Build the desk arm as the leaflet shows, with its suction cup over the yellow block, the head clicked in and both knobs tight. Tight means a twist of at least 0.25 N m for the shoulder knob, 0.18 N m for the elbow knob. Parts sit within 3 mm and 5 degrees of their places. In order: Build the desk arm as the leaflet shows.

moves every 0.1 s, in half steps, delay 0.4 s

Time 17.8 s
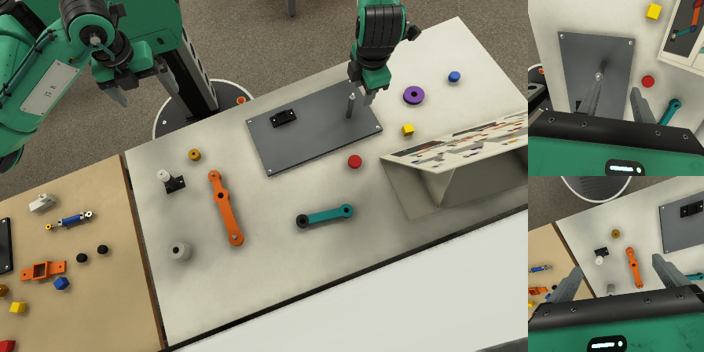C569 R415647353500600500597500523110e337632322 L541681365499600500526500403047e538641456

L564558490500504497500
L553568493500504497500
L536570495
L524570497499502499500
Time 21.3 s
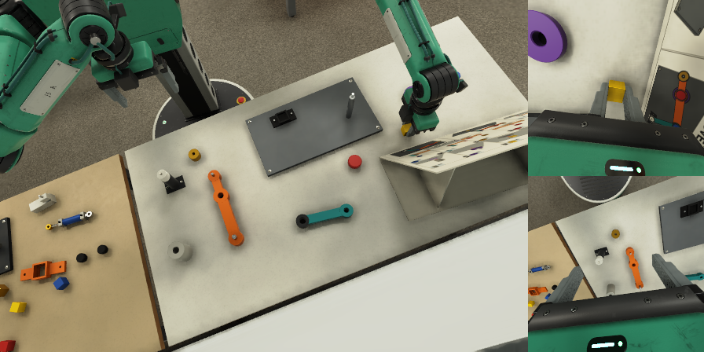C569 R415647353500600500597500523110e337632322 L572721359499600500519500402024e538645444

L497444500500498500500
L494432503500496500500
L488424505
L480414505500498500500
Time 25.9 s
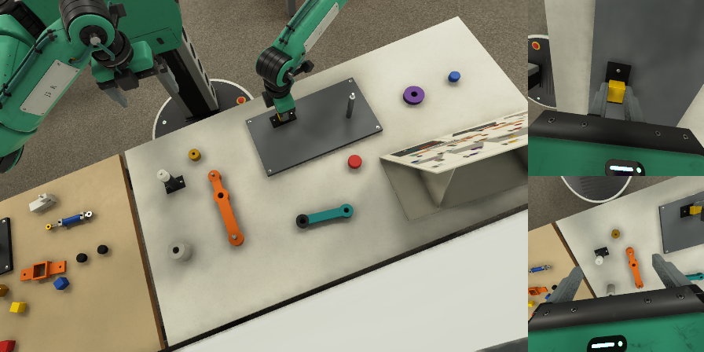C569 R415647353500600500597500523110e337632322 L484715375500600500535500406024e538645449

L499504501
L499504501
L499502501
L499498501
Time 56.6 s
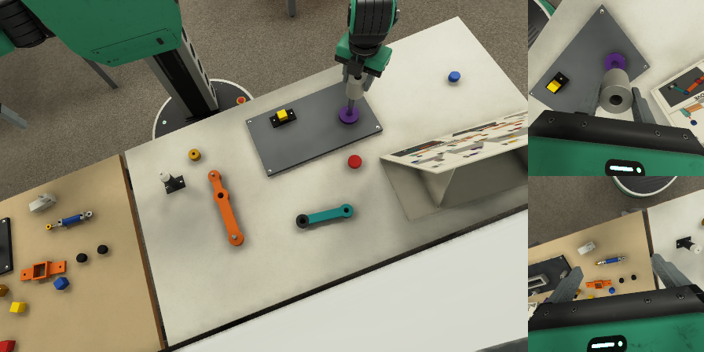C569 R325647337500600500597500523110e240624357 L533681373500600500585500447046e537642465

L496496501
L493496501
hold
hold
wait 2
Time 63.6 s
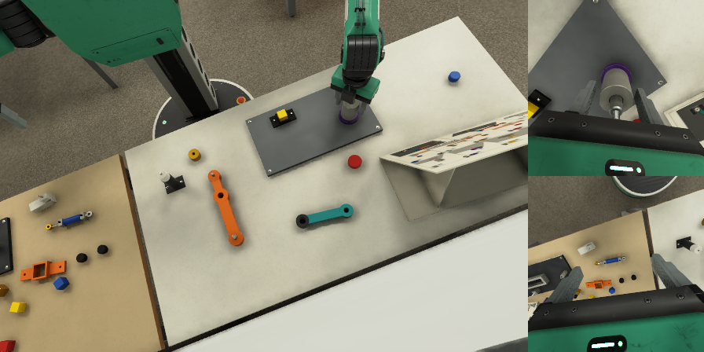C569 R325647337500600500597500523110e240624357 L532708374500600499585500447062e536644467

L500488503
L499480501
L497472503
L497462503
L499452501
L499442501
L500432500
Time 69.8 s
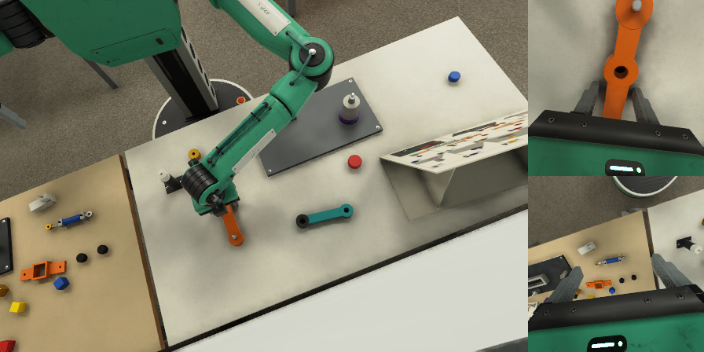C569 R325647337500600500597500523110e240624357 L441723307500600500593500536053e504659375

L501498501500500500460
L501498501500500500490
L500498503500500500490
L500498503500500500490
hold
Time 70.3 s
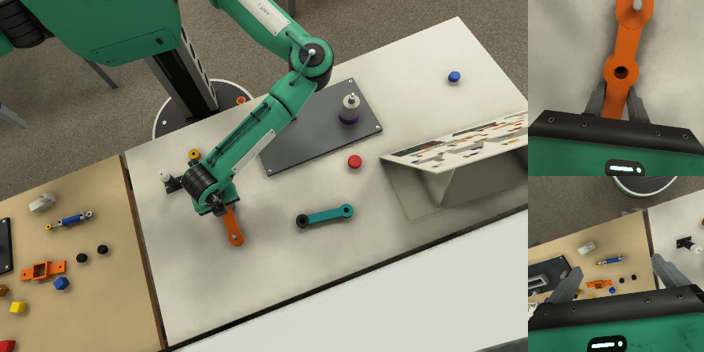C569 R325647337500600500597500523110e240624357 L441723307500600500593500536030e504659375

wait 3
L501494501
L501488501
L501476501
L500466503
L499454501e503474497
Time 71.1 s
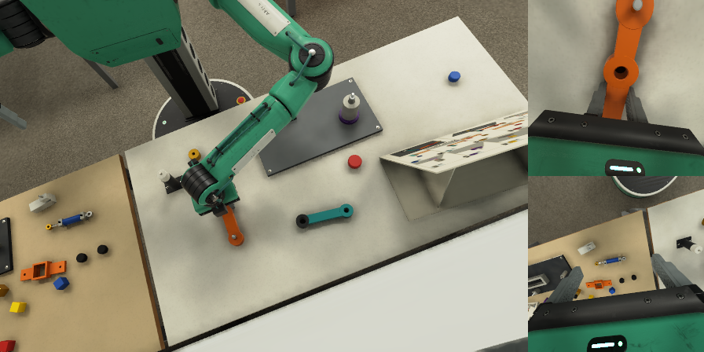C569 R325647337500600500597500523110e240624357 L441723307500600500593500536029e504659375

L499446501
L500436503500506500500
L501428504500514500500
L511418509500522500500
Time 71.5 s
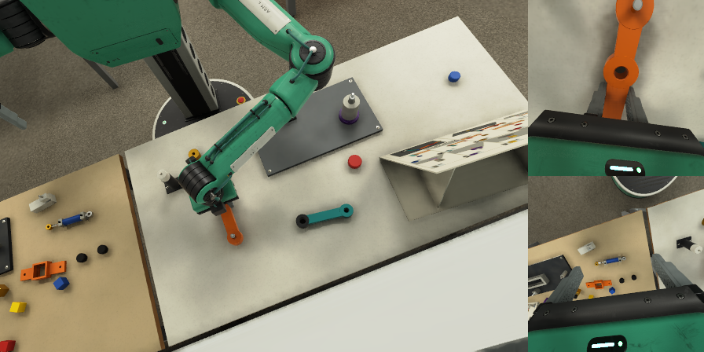C569 R325647337500600500597500523110e240624357 L441718307500600500593500536029e505658375

L523414517500526500500
L542426535500530500500e535466533
L561442550500534500500e550468549
L574462558500534500500
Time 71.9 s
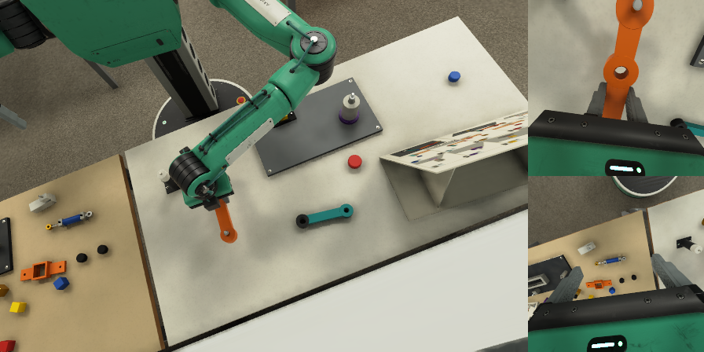C569 R325647337500600500597500523110e240624357 L441702308500600500596500527029e506649375

L579478561500534500500
L578484559503534500500
L576486558501534499500
L576486558500532500500
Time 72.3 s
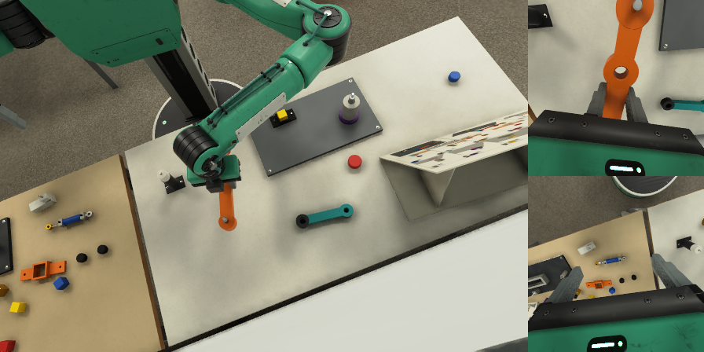C569 R325647337500600500597500523110e240624357 L451691315500600499600500507029e513644381

L576486560500532500500
L575486562501534499500e537494580
L575486559501534499500e534492582
L574484558500534500500e527496578
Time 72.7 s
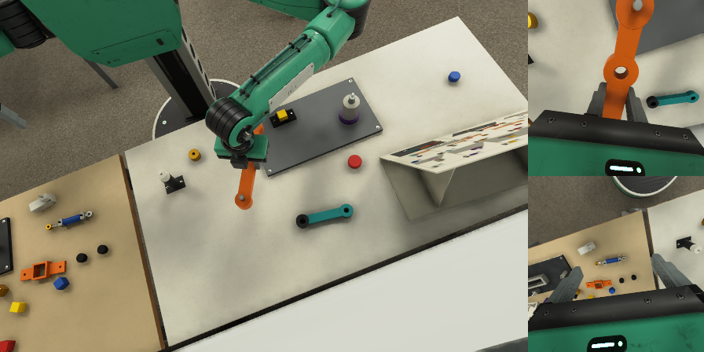C569 R325647337500600500597500523110e240624357 L467688327500600500598500482029e524643397

L574484558500534500500e523498579
L576484558501534499500e521494583
L576484560501534499500e517498582
L575484559500534500500e513500583
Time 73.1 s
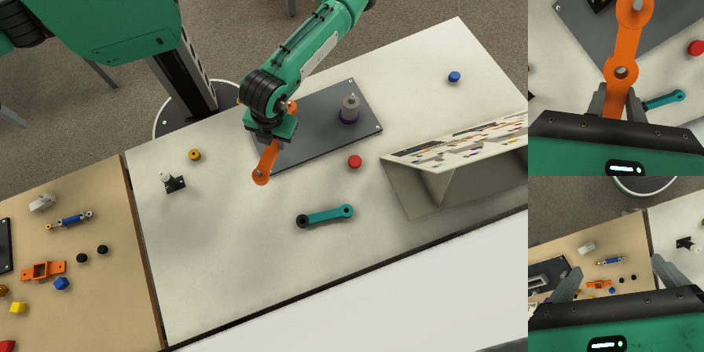C569 R325647337500600500597500523110e240624357 L485685340500600500590500456029e534642419

L575486556500532500500
L577490555501532499500
L574498555501530499500
L567504550500524500500
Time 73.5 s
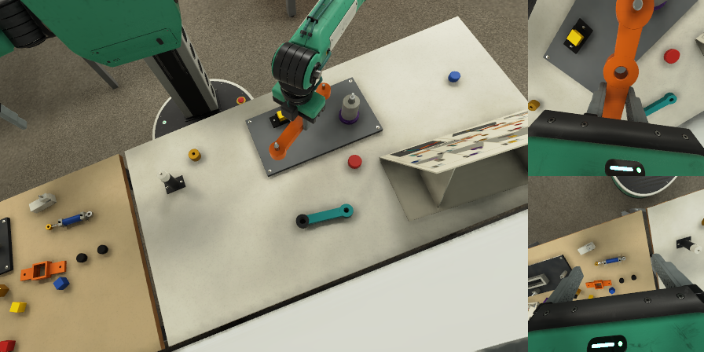C569 R325647337500600500597500523110e240624357 L501682353500600500576500435029e537642437

L561510544500516500500
L551516535499508499500
L538522525499504499500
L521526514
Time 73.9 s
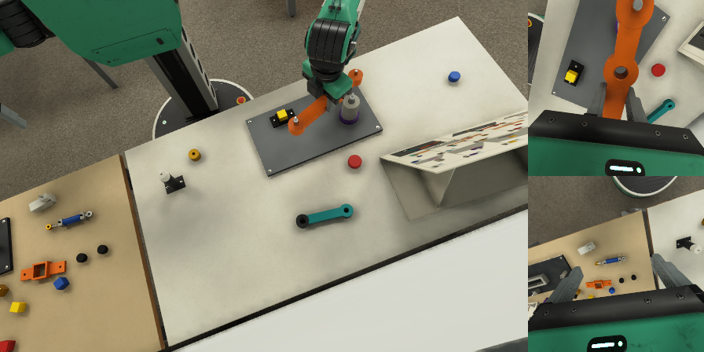C569 R325647337500600500597500523110e240624357 L516682363500600500560500420029e538642453

L507526505
L499520501
L497512503
hold
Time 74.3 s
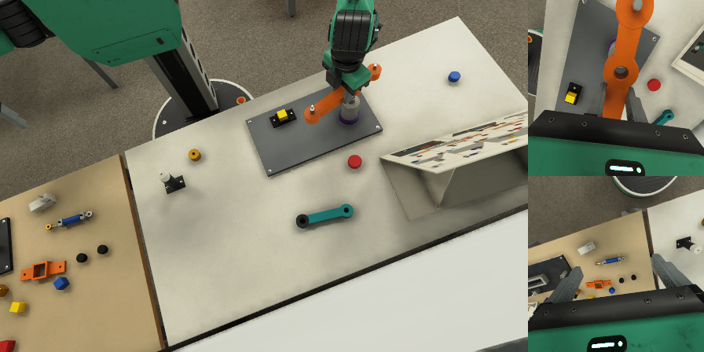C569 R325647337500600500597500523110e240624357 L525687369500600500557500418029e537643461

L499498501
hold
hold
hold
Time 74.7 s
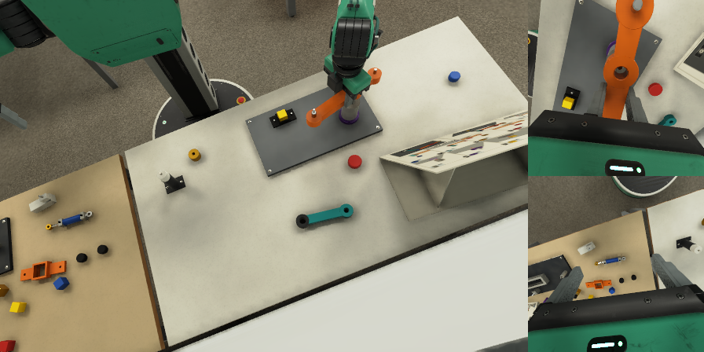C569 R325647337500600500597500523110e240624357 L525690369500600500557500418029e537643461

hold
hold
L496496501
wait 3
L499498501
L499500501
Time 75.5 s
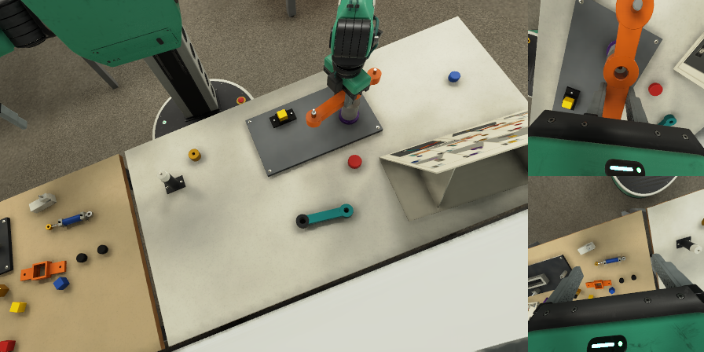C569 R325647337500600500597500523110e240624357 L525690369500600500557500418029e537643461

L499502501
L499506501
L499508501
L499510501
L499510501
L497508500
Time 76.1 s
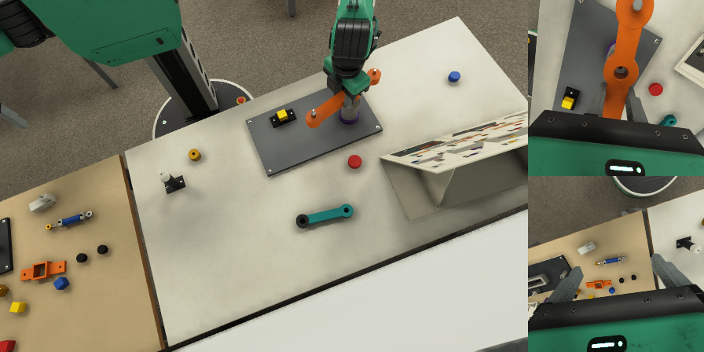C569 R325647337500600500597500523110e240624357 L525691369500600500557500418029e537643461

L499508501
L499508501
L499506501
L499504501
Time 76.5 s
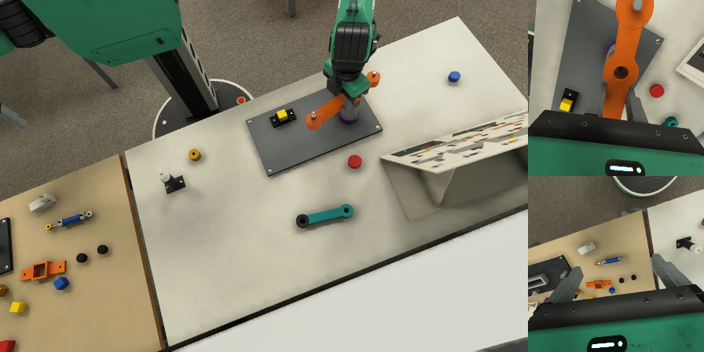C569 R325647337500600500597500523110e240624357 L525694368500600500557500418029e537643461

L499506501
L499506501
L500506503
L500506503
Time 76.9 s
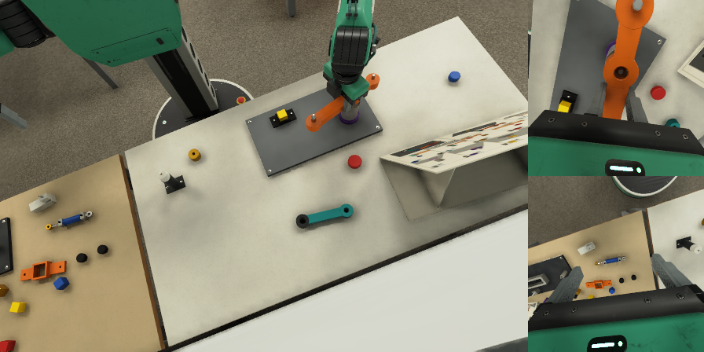C569 R325647337500600500597500523110e240624357 L525696368500600500557500418029e537643461

L500506503
L500504503
L500504503
L500504503
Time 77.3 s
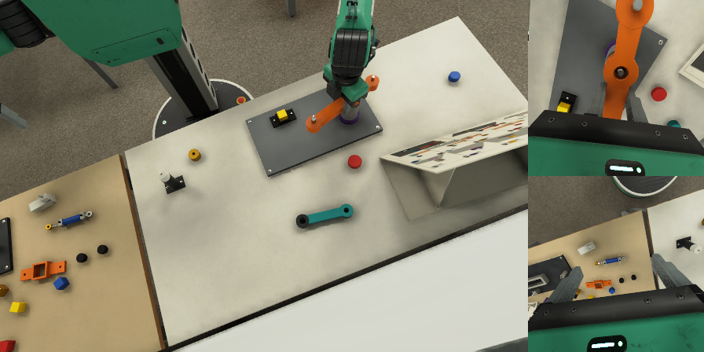C569 R325647337500600500597500523110e240624357 L525698369500600500557500418029e537644461

L500504503
L500502503
L500502503
L499504501
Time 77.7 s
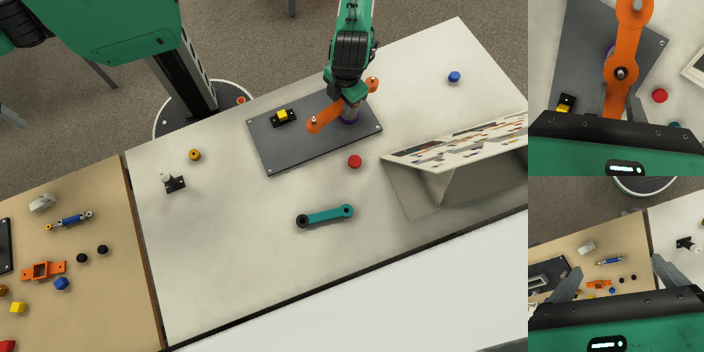C569 R325647337500600500597500523110e240624357 L525699369500600500557500418029e537644461

L499506501
L499508501
L499498501
hold
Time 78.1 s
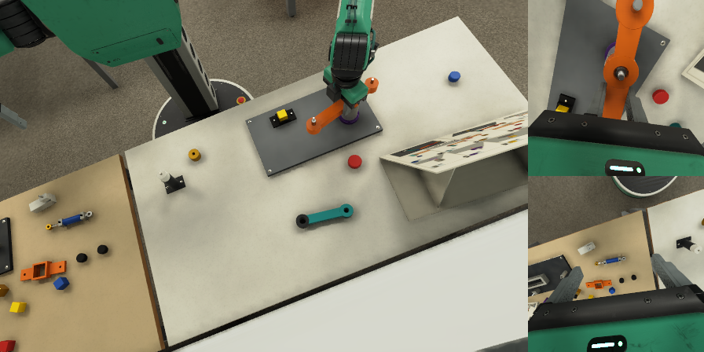C569 R325647337500600500597500523110e240624357 L525700369500600500557500418029e537644461

hold
L500498503
hold
hold
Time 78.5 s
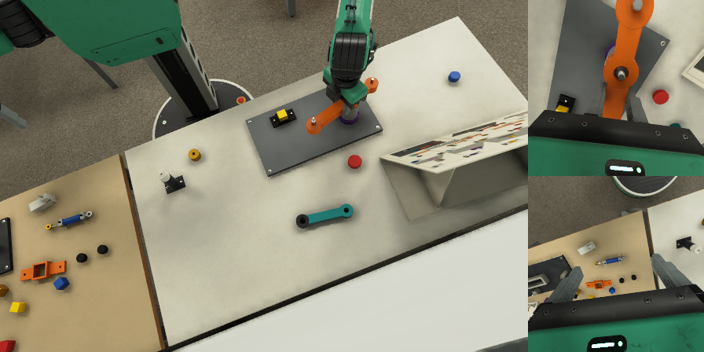C569 R325647337500600500597500523110e240624357 L525700369500600500557500418029e537644461

hold
L499500501500500500517
hold
hold
hold
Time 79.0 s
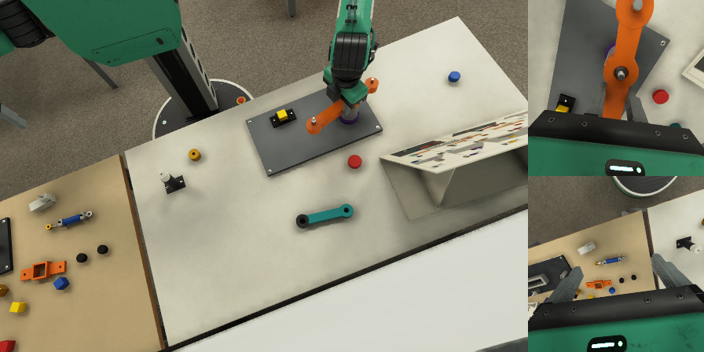C569 R325647337500600500597500523110e240624357 L525700369500600500557500418029e537644461

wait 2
L499492501
L499486501
L499474501
L499460501
L499446501
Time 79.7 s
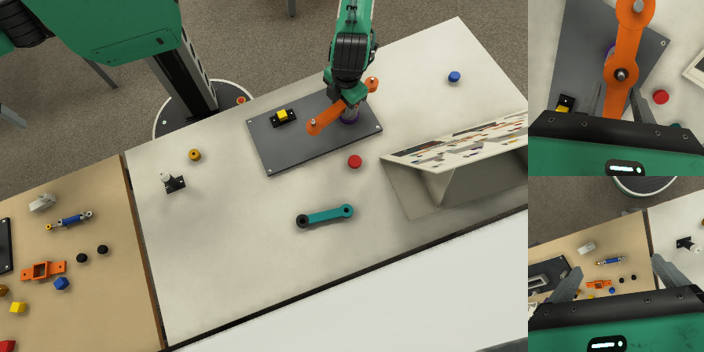C569 R325647337500600500597500523110e240624357 L525700369500600500557500418046e537644461

L499436499500500500503
L502438482
L506446462
L513470440
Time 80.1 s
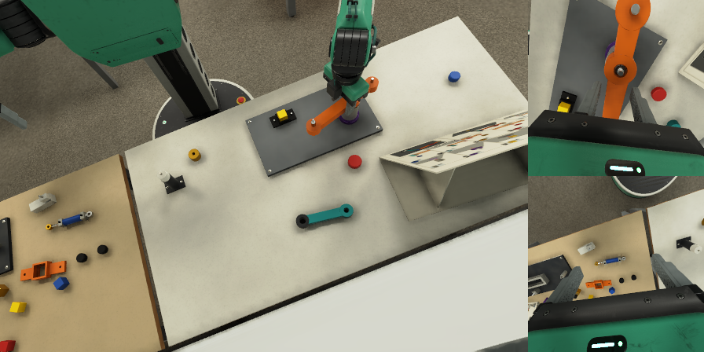C569 R325647337500600500597500523110e240624357 L525694369500600500557500418046e537643461

L518490427501502499503
L519502423
L519504423500504500500e498500423
L519512429e494500430
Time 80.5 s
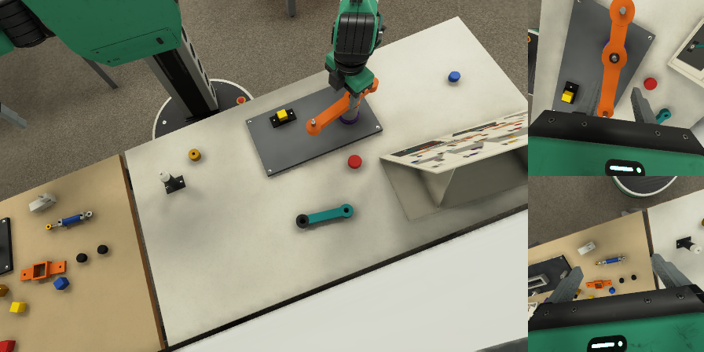C569 R325647337500600500597500523110e240624357 L526682363500600500557500418049e538643452

L516524434499502499503e493502439
L513548448499502499500e492512453
L507562466499504499500
L504574486
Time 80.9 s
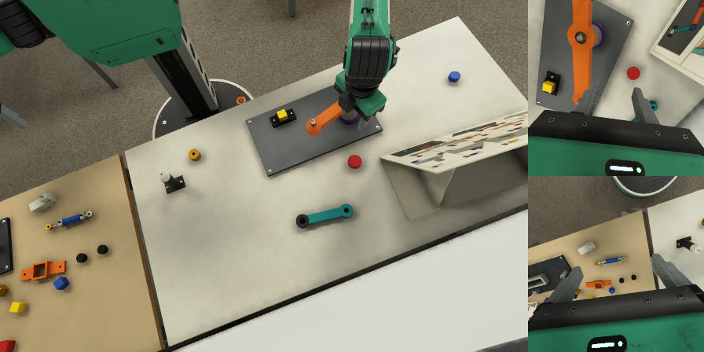C569 R325647337500600500597500523110e240624357 L530683347499600501555501417052e537643437

L503576497499502499500
L501570501499502499500
L500564503
L499554501499502501500
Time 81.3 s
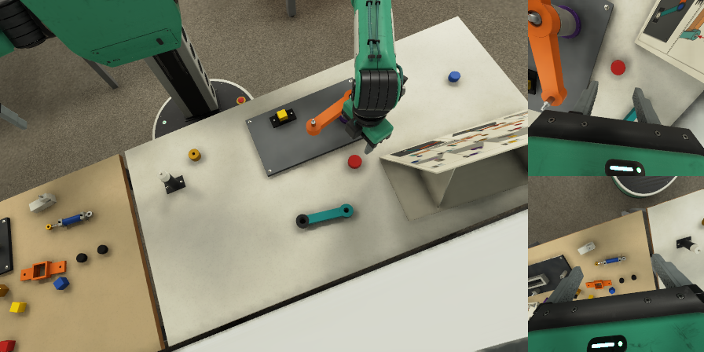C569 R325647337500600500597500523110e240624357 L533694337500600501553501415055e536647430

L499540501
L497526500
L497516503
L499506501
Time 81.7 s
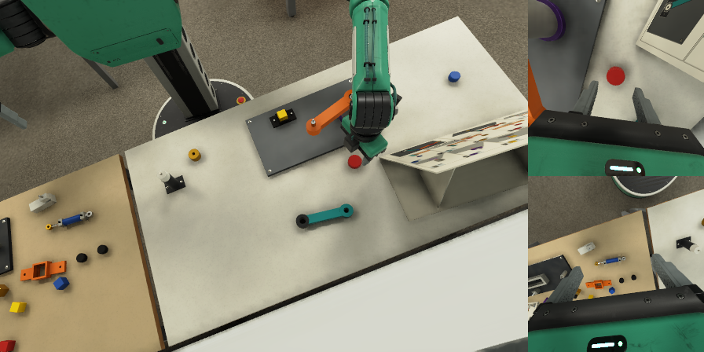C569 R325647337500600500597500523110e240624357 L533709337500600501552500415055e536650430

hold
L499498501
hold
hold
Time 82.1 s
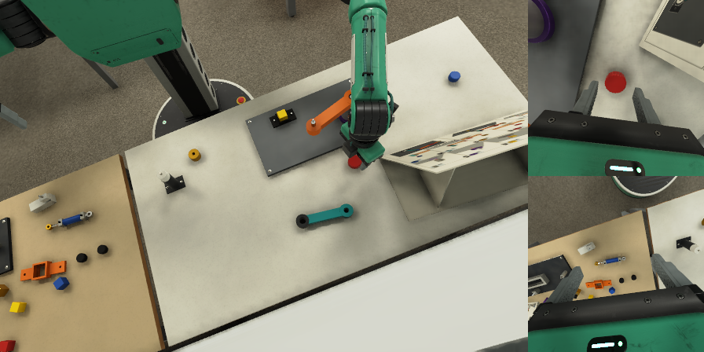C569 R325647337500600500597500523110e240624357 L533714337500600500552500415055e536652430

L499506501
L497514503
L497522503
L497526503
L499526501
L500518500
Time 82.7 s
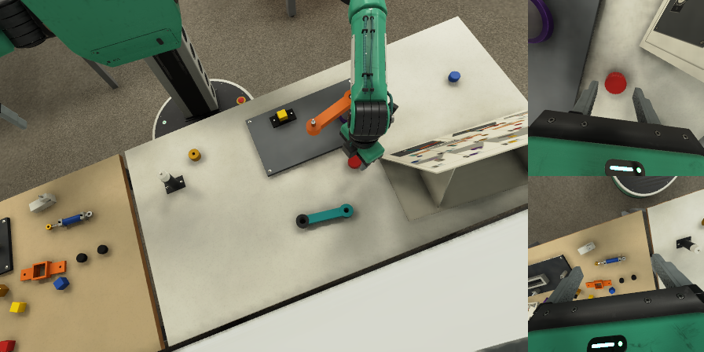C569 R325647337500600500597500523110e240624357 L533716337500600500552500415055e536652430

L499508501
hold
L500498503
L501498501500500500460
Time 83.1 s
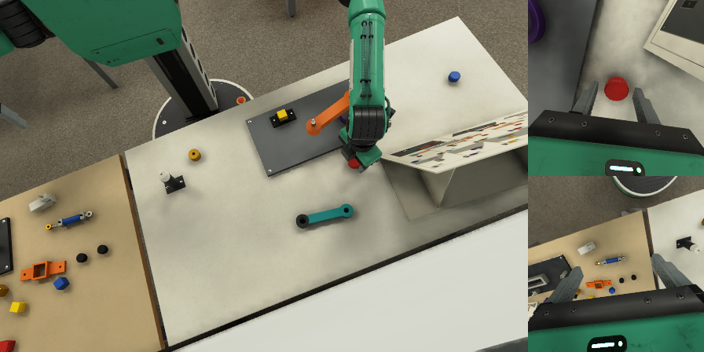C569 R325647337500600500597500523110e240624357 L533721337500600500552500415055e536654429

L499498501500500500460
L499498501500500500460
L499498501500500500490
L499498501500500500490
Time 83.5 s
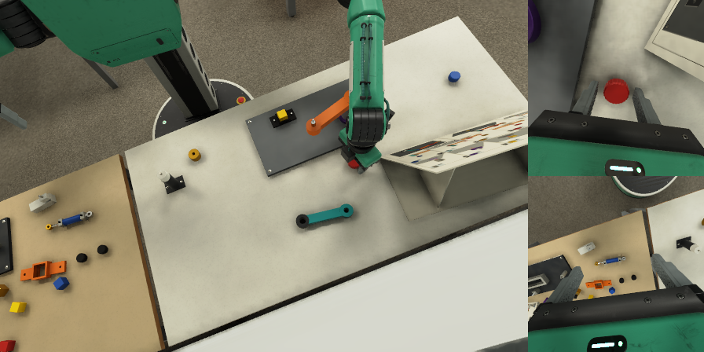C569 R325647337500600500597500523110e240624357 L533722337500600500552500415054e536654429

L499498501500500500490
Le499496493
hold
hold
hold
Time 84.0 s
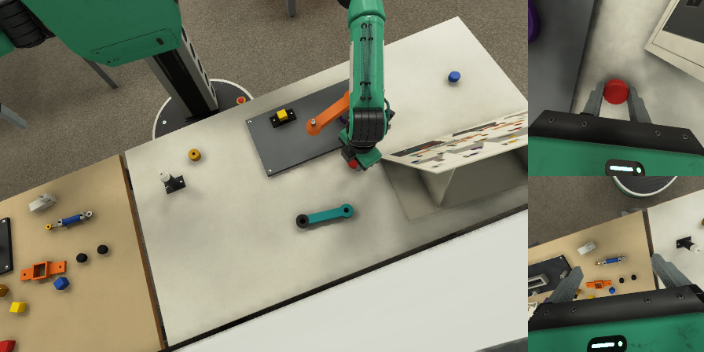C569 R325647337500600500597500523110e240624357 L533722337500600500552500415036e536654429

hold
L500496503
hold
L499492501
L499490501
L499486501
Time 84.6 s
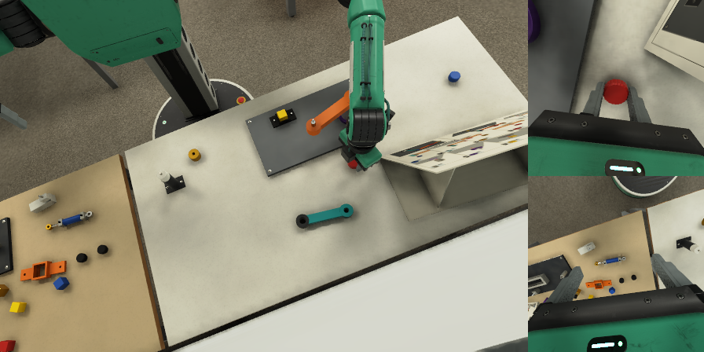C569 R325647337500600500597500523110e240624357 L533722337500600500552501415036e536653429

L499482501
L499478501
L499474501
L499472501
